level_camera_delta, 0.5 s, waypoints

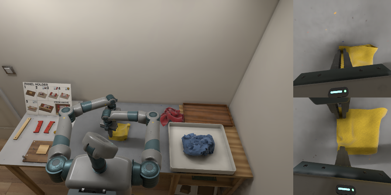R -274 1333 897, 0 100 0, 96 0 -29, 0. L -259 1332 1023, 3 99 -14, 99 -4 -11, 10. Base. Camera 1349, 1 70 71, 100 -2 0

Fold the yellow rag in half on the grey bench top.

R503501492499494499500 L500504499499500500499 B500500500
